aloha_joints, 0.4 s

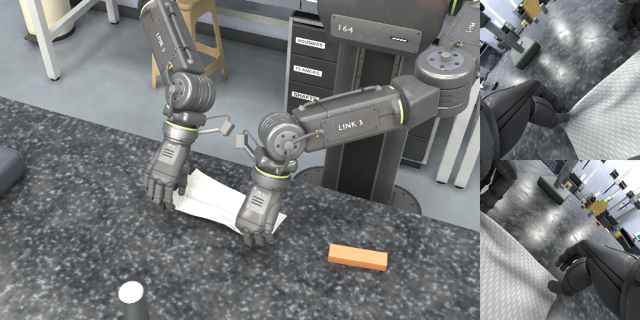R joints 105 47 -122 96 61 -49 70, 609 -248 29, 0 0 -100, 100 -9 0, 27, tips 13 19 104, 17 59 105, 3 59 105, -11 60 102, -23 61 92. L joints 88 -4 -97 50 72 -65 51, 632 -82 25, -17 3 -98, -97 15 18, 0, tips 13 -32 105, 18 -42 106, 4 -41 106, -11 -38 103, -23 -40 92. Torso joints 657. Camera 1239 143 836, -66 -27 -70, -38 93 0
[1.529, -0.074, -1.694, 0.869, 1.250, -1.136, 0.894, 0.00, 0.013, -0.032, 0.105, 0.018, -0.042, 0.106, 0.004, -0.041, 0.106, -0.011, -0.038, 0.103, -0.023, -0.040, 0.092, 1.833, 0.825, -2.130, 1.675, 1.060, -0.855, 1.221, 0.34, 0.013, 0.019, 0.104, 0.017, 0.059, 0.105, 0.003, 0.059, 0.105, -0.011, 0.060, 0.102, -0.023, 0.061, 0.092, 0.657]

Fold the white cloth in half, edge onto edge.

[1.530, -0.074, -1.694, 0.870, 1.250, -1.136, 0.894, 0.00, 0.016, -0.057, 0.093, 0.016, -0.027, 0.098, 0.004, -0.034, 0.101, -0.011, -0.038, 0.103, -0.023, -0.040, 0.092, 1.808, 0.821, -2.131, 1.674, 1.019, -0.845, 1.251, 0.33, 0.013, 0.020, 0.104, 0.017, 0.059, 0.105, 0.003, 0.059, 0.105, -0.011, 0.060, 0.102, -0.023, 0.061, 0.092, 0.657]
